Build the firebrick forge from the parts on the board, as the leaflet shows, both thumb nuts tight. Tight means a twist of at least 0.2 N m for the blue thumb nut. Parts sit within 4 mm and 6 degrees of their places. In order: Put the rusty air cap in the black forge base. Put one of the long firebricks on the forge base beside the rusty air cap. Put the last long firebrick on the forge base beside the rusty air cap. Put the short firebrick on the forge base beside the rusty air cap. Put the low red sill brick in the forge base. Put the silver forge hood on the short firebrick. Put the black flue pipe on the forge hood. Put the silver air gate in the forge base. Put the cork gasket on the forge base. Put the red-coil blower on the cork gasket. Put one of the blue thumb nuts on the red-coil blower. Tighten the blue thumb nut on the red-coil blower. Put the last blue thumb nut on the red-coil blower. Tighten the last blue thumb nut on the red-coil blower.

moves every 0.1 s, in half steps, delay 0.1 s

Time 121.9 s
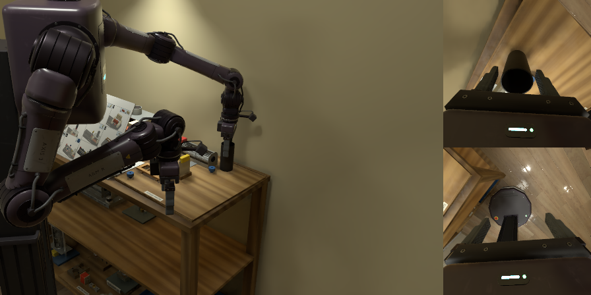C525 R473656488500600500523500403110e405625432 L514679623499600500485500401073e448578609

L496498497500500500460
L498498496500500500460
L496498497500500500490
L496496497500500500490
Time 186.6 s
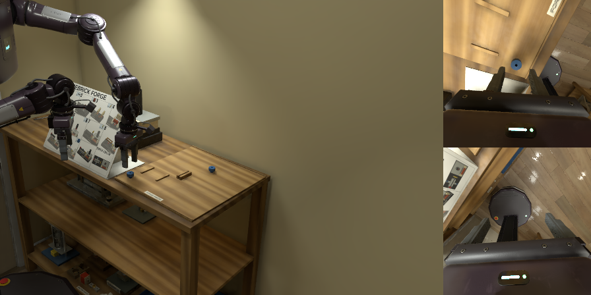C525 R382656555500600500523500403110e314626499 L424685592499600501461500408047e382571635

hold
hold
hold
hold
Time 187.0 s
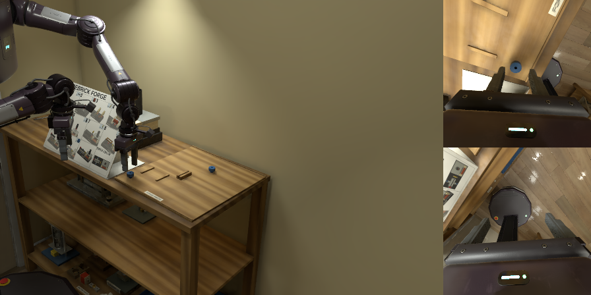C525 R382656555500600500523500403110e314625499 L424687592500600501460501408047e382572634

L499498502
L499500504
hold
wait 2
L496506502
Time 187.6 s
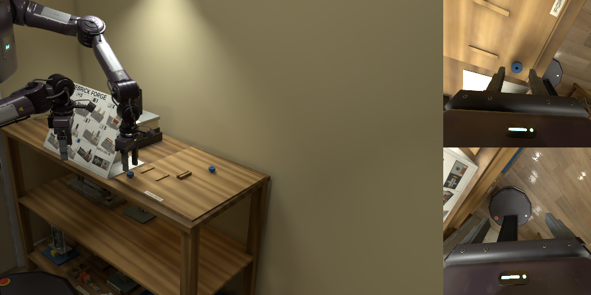C525 R382656555500600500523500403110e314625499 L424687593500600501461501408047e382572635

L496514502
L494526501
L494534501
L496528502
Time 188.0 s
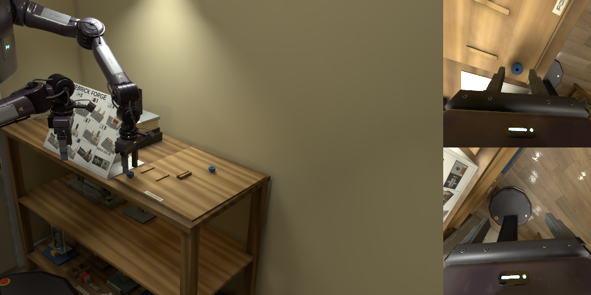C525 R382656555500600500523500403110e314625499 L424691593500600501461501408047e381575633

L497518500
L497508500500500500500
hold
hold
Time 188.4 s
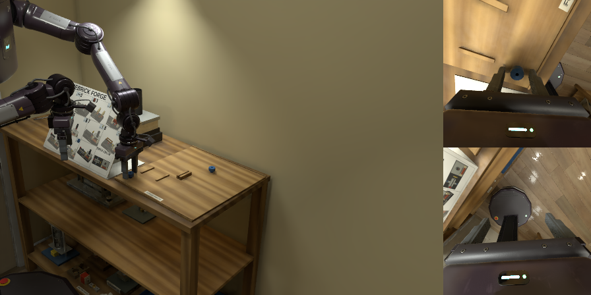C525 R382656555500600500523500403110e314625499 L424696593499600501461500408047e381578631

L497498500500500500460
L499498502500500500460
L497498500500500500460
L497498500500500500460
L497498500500500500470
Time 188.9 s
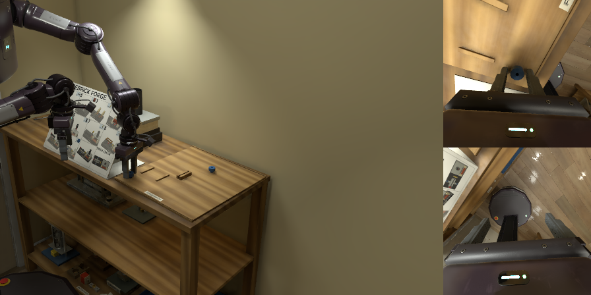C525 R382656555500600500523500403110e314625499 L423696593499600501460500408030e381578631

hold
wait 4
L499486502
L499470502
L499448504
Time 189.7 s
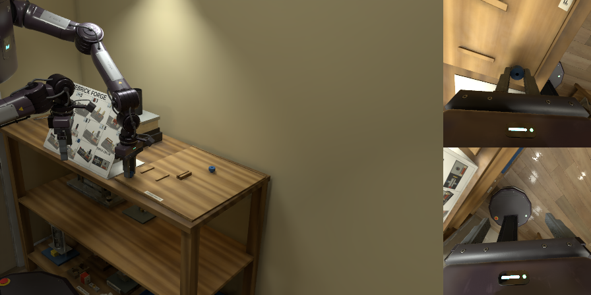C525 R382656555500600500523500403110e314625499 L424694593499600501460500408025e381578632

L501428508e510450527
L506408515500498500500e508436533
L512398521500496500500e504436535
L519396532500494500500e498436536
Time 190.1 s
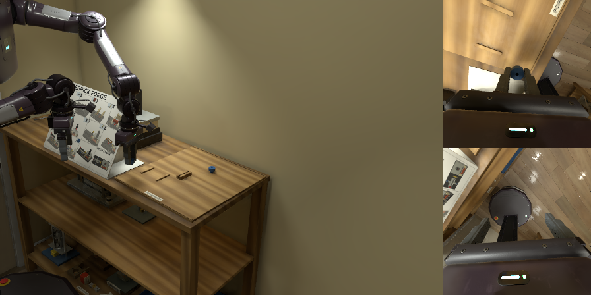C525 R382656555500600500523500403110e314626499 L425679595500600501461501408025e382567639

L524402541500492500500
L529408552500492503500
L531414558500490503500
L533424567500486500500
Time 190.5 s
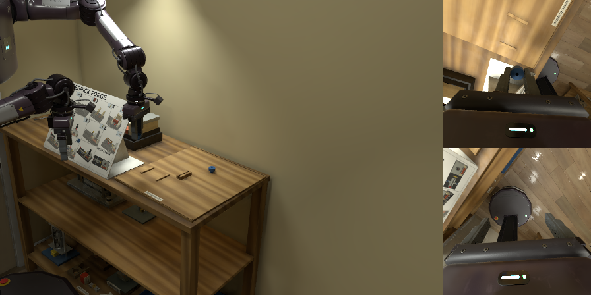C525 R382656555500600500523500403110e314625499 L430658604500600501466501406025e381554647

L533432577500486500500
L532440584500484500500e486470525
L532448591500480500500e487474520
L521460598500478500500e486480522
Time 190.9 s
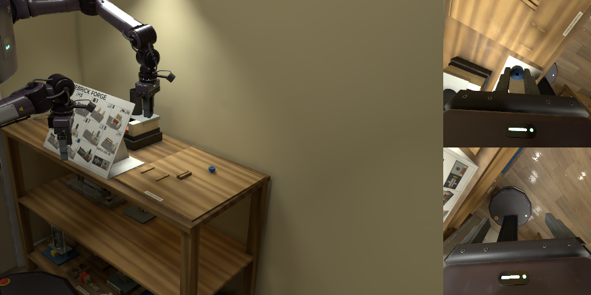C525 R382656555500600500523500403110e314625499 L438642620499600500477500403025e378546654

L508468603501478498500
L494478605501476498500
L479486604502474501500
L465492601502472501500
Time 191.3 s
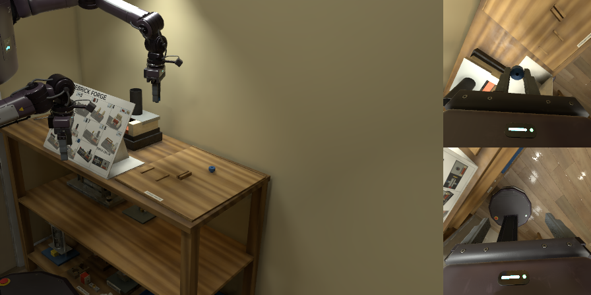C525 R382656555500600500523500403110e314626499 L441635643500600500494500400025e372542663

L456496599500472500500
L450496597500474500500e451500556
L444496595500474500500e450496550
L442494591502472501500e444498548
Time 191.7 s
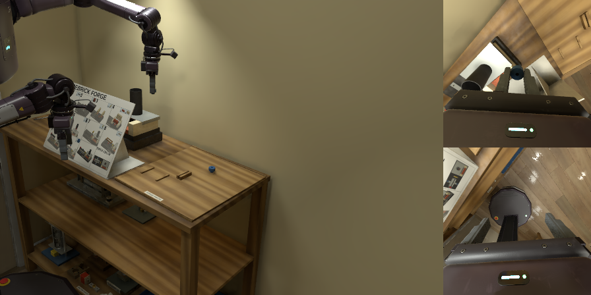C525 R382656555500600500523500403110e314626499 L432634666499600500515500401025e362542676

L440494590502472501500e446502542
L437494588500474500500e443502540
L434494585500474500500e440504537
L432494584502474501500e438506533
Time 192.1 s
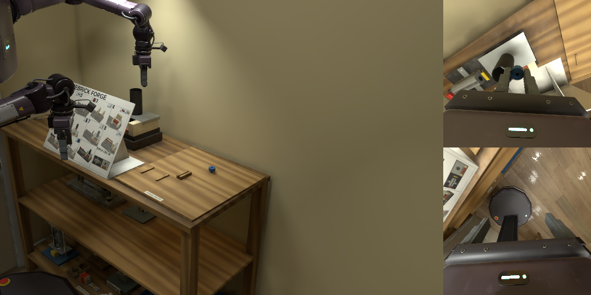C525 R382656555500600500523500403110e314626499 L419634686499600500535500406025e348542687

L429494582502474501500e441508529
L427498578500474500500e438510526
L425502577500474500500e439510522
L423508573502476501500e442510517
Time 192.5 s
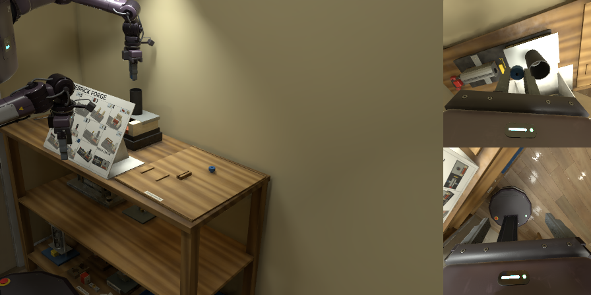C525 R382656555500600500523500403110e314625500 L403633705499600500554500416025e333544694

L420518570502476501500
L423530567500476500500
L423544563500478500500
L429558555502482501500
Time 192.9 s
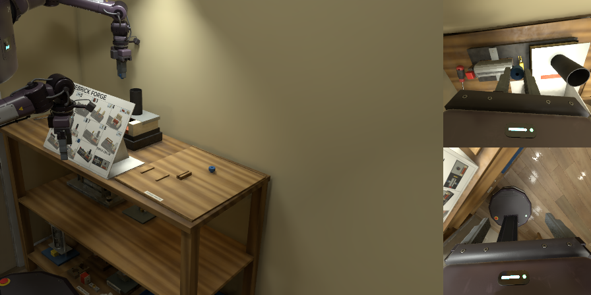C525 R382656555500600500523500403110e314626500 L386637721499600499569500427025e320548697

L438570546503484500500
L450582537501486498500
L461590528501490498500e509534502
L472592517501494498500
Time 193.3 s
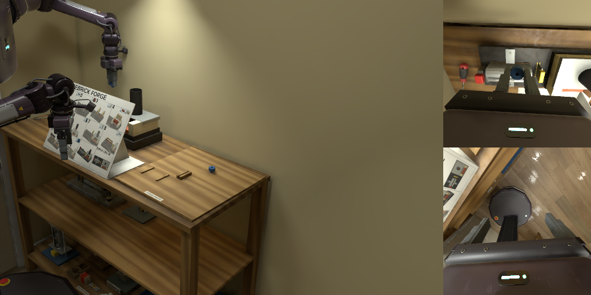C525 R382656555500600500523500403110e314626500 L372654732499600500577501437025e315553698

L482586507501496498500
L493566502
L496550499
L498534496500500500500
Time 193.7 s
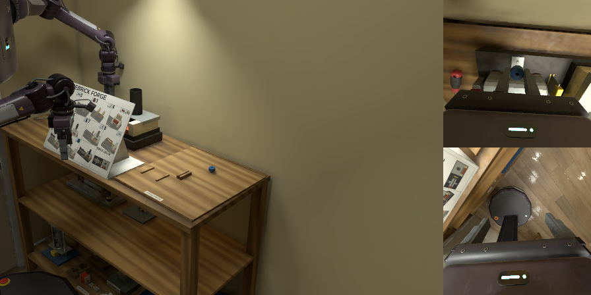C525 R382656555500600500523500403110e314626500 L368672736499600500579501439025e319560698

L498522496
L498512496
L498508496
L500504497
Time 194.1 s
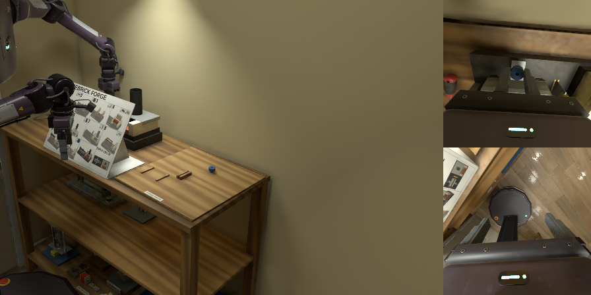C525 R382656555500600500523500403110e314626500 L368679735499600500579501439025e322563697

L497502498
hold
hold
hold
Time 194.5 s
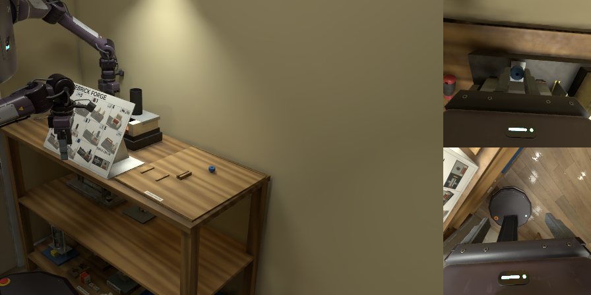C525 R382656555500600500523500403110e314626500 L368680735499600500579501439025e323563697

hold
hold
L499496494
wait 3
L498500496
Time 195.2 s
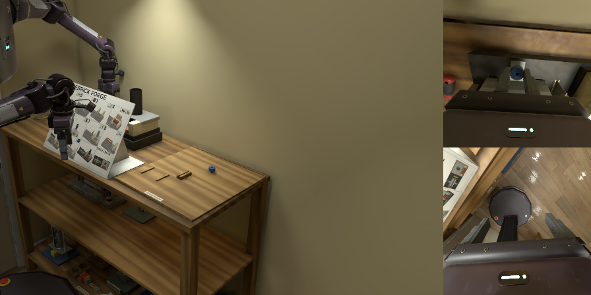C525 R382656555500600500523500403110e314626500 L368680735499600500579501439025e322563697

L498502493
L500504493
L499504494
L498504496
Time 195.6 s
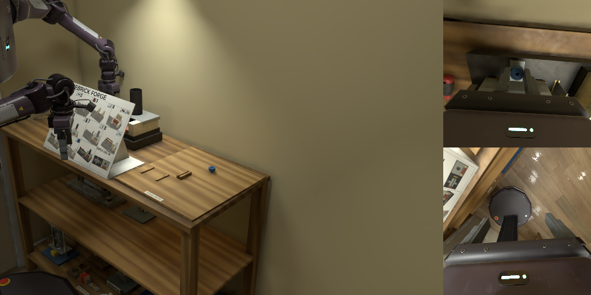C525 R382656555500600500523500403110e314626500 L368681734499600500579501439025e323564697

L498506499
L498508499
L498508499501500498500
L498506496
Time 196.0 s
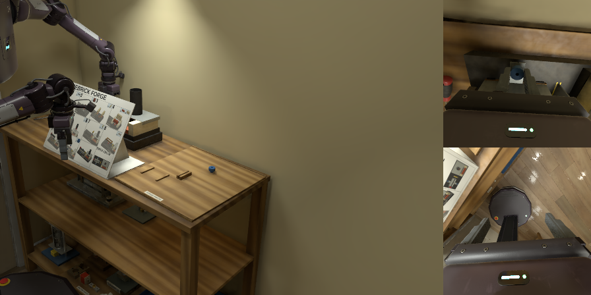C525 R382656555500600500523500403110e314626500 L368683735499600500579501439025e324565696

hold
L498498499
L498498496
hold
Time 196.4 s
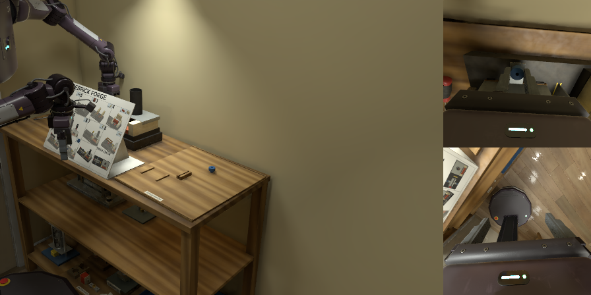C525 R382656555500600500523500403110e314626500 L368683735499600500579500439025e324565696

hold
hold
hold
L498498496500506500500
L498498496500540500500
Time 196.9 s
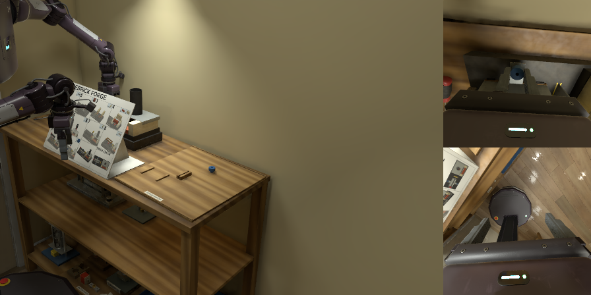C525 R382656555500600500523500403110e314626500 L368683735499600500579500439025e323565697

L497498498500576500500
L497498498500590500500e504504498
L497498498500594500500
L497498498500594500500e504504498
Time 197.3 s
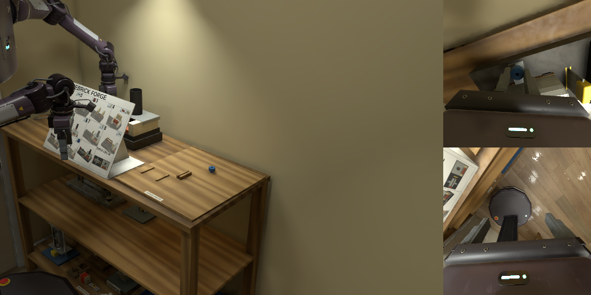C525 R382656555500600500523500403110e314626500 L368683735499600500543501410025e324565696

L498498499500594500500
L498498499500594500500e502508497
L498498499500594500500
L498498499500594500500
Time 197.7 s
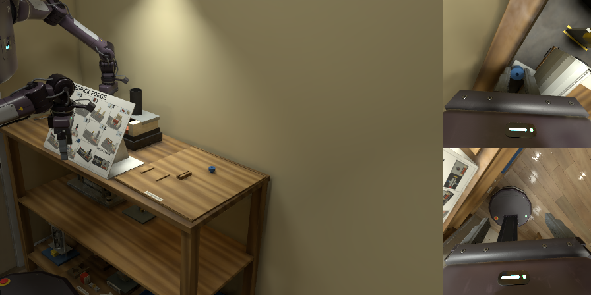C525 R382656555500600500523500403110e314626500 L369683735500600501472501404025e324565696

L498498499500594500514
L500498497500594500511e502508497
L500498497501586498500
L498498499501552498500
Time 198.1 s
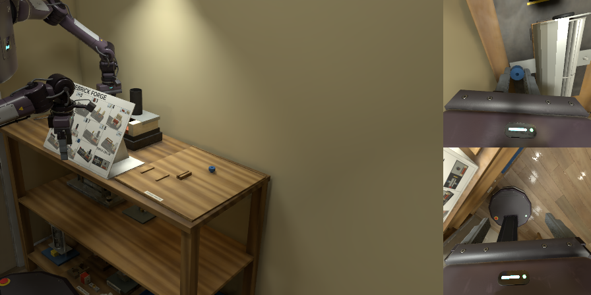C525 R382656555500600500523500403110e314626500 L369683735500600501416500446025e324565696

L498496499500518500500
L500496497
L500498497500500500500
hold
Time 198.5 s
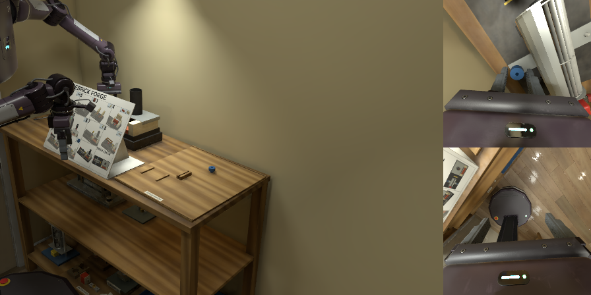C525 R382656555500600500523500403110e314625500 L369683735501600500405501468036e324565696

hold
hold
L497496498500456500500
L498496496500412500500
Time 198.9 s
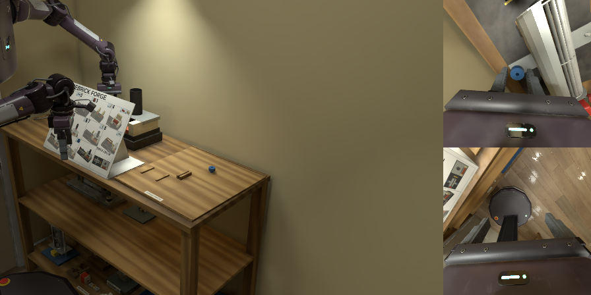C525 R382656555500600500523500403110e314625500 L369683735501600500407501463036e324565696

L498498496500398500500
L500498497500398500500e501510498
L500498497500398500500
L500496497500398500500
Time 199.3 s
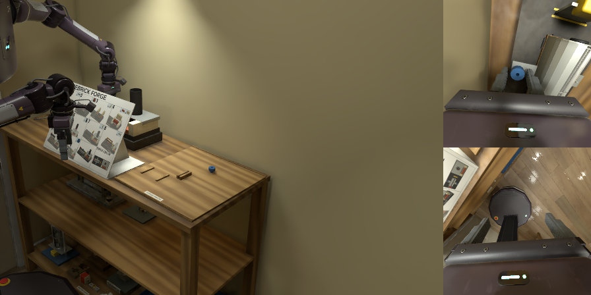C525 R382656555500600500523500403110e314626500 L369683736500600501459501409036e323567696

L498498496500398500500
L498498496500398500500
L498496496500398500500e503508500
L500496497500398500500
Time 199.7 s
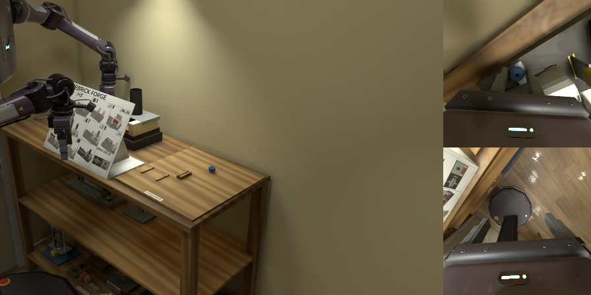C525 R382656555500600500523500403110e314626500 L369683735500600500526500404036e321570696

L500498497500398500500
L498498496500398500464
L498496496500398500500
L497496498500404500500
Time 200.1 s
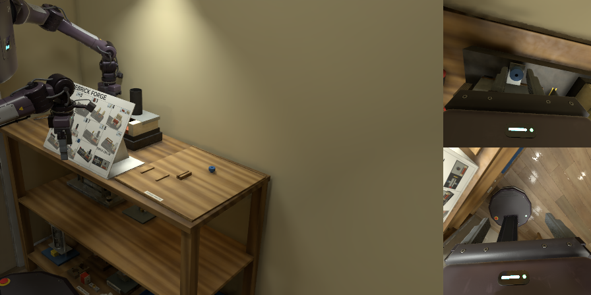C525 R382656555500600500523500403110e314626500 L369683735499600500591501459036e320571696

L498498496498442499500
L498498496500480500500
hold
hold
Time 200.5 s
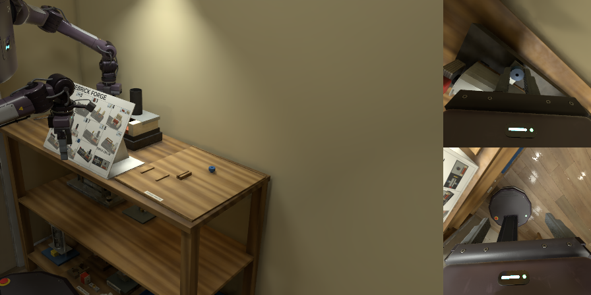C525 R382656555500600500523500403110e314626500 L369683735499600499600501495025e320573696

hold
hold
L498498496500544500500e512492501
L498498496500588500500
L500498497500602500500
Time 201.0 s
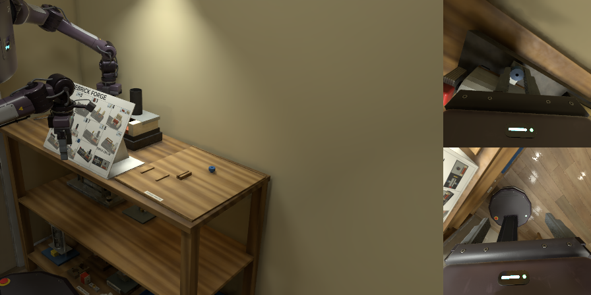C525 R382656555500600500523500403110e314626500 L369683735499600500596501472025e320572696

L500498497500602500500
L498498496500604500500
L498498496500604500500
L498498496500602500500
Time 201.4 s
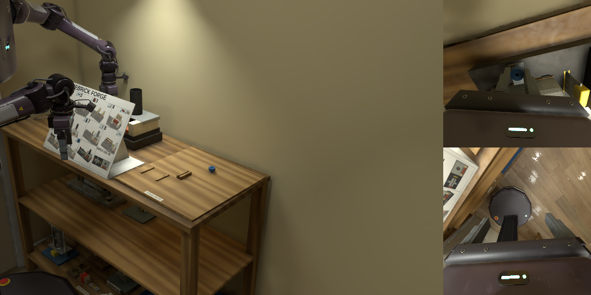C525 R382656555500600500523500403110e314626500 L369683735499600500547501412025e321570696

L498498496500602500500e513490500
L498498496500602500500
L498498496500602500500
L498498496500602500500
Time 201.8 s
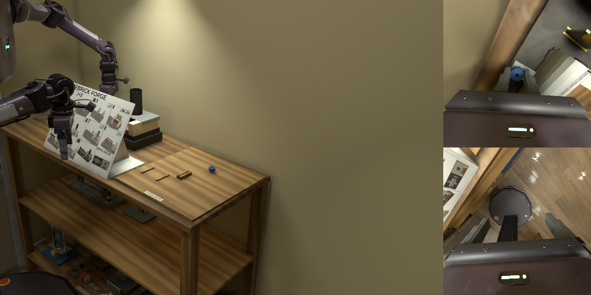C525 R382656555500600500523500403110e314625500 L369683735500600501472501404025e322568696

L498498496500604500515
L498498496500604500511
L498498496500596500500e516490499
L498498496500558500500
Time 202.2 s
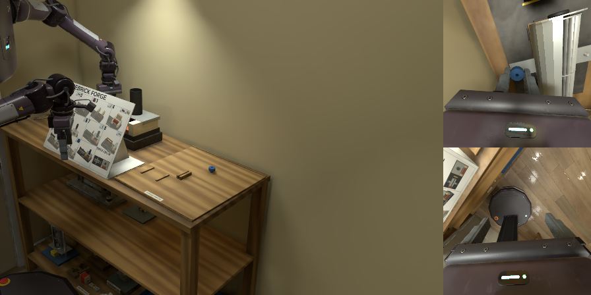C525 R382656555500600500523500403110e314625500 L369683735500600501412501452026e323566696

hold
L498498499500502500500
hold
hold
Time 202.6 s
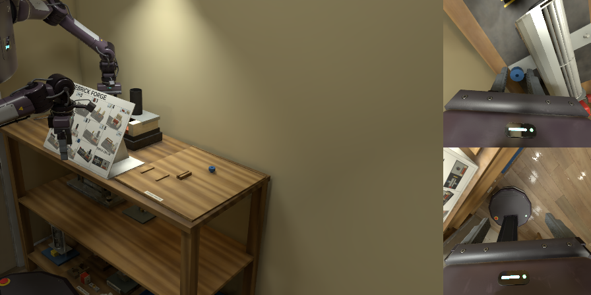C525 R382656555500600500523500403110e314625500 L370683735500600501405500468036e324565696

hold
L497498498501456498500
L497498498500412500500
L497498498500398500500
L500496497500398500500
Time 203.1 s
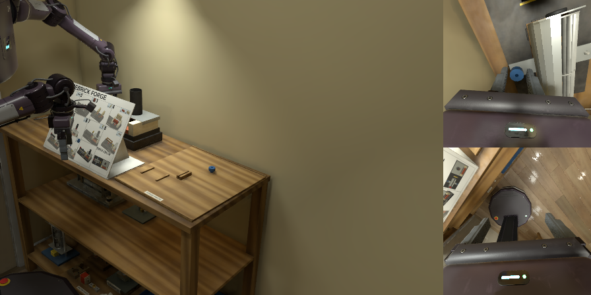C525 R382656555500600500523500403110e314625500 L369683735500600501421501439036e323566696

L498496496500398500500
L500498497500398500500
L498498496500400500500e501508498
L497498498500400500500
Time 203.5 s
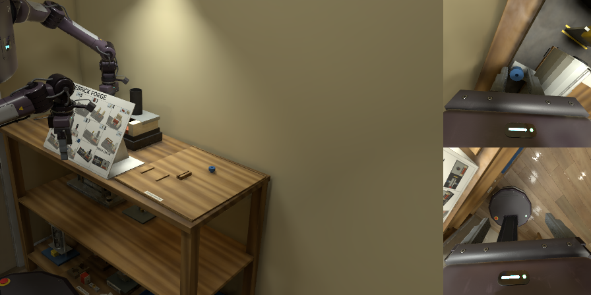C525 R382656555500600500523500403110e314625500 L369683735500600501487501401036e322569696

L498496499500398500500
L497498498500398500500
L498498496498398499500
L498498496498398499464e500508497
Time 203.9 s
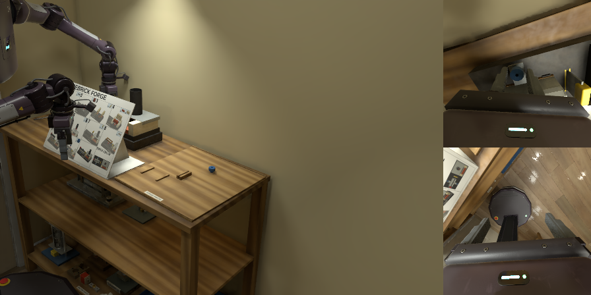C525 R382656555500600500523500403110e314626500 L369683735499600500560501420036e321570696

L498498496500398500500
L500496497500406500500
L497498498500442500500
L500498497500480500500
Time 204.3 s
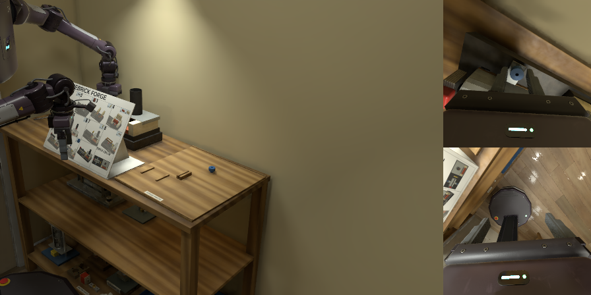C525 R382656555500600500523500403110e314626500 L368683735500600499599500484036e320572696

hold
hold
hold
hold
L500498497500544500500
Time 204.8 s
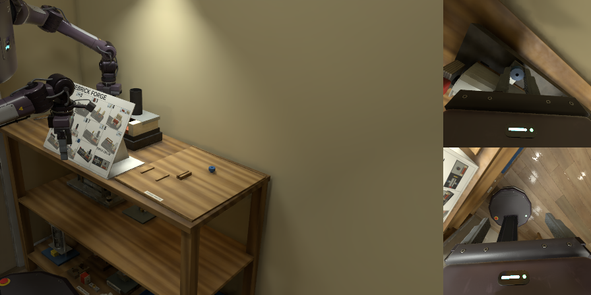C525 R382656555500600500523500403110e314626500 L369683735500600499600500493026e320572696

L500498497501588498500
L500498497501602498500e509488502
L500496497500602500500
L500496497500602500500
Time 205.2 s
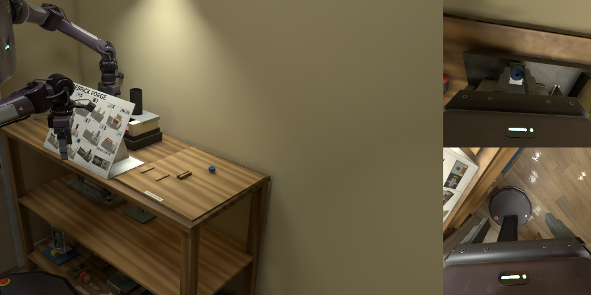C525 R382656555500600500523500403110e314626500 L368683735499600500577500436026e320571696

L500498497501602498500
L500496497501602498500
L500496497500602500500
L501496496500602500500
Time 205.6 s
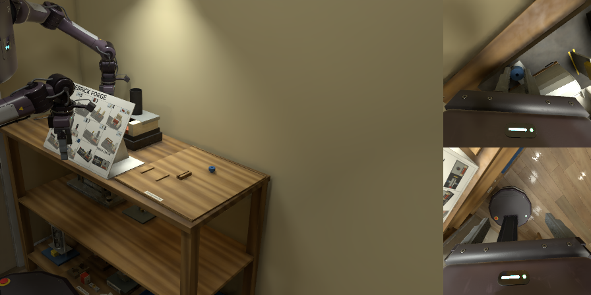C525 R382656555500600500523500403110e314626500 L369683735500600500509500400026e321569696

L501496496501604498500e512490501
L501498496501604498500
L501496496501602498515
L501496496501602498510
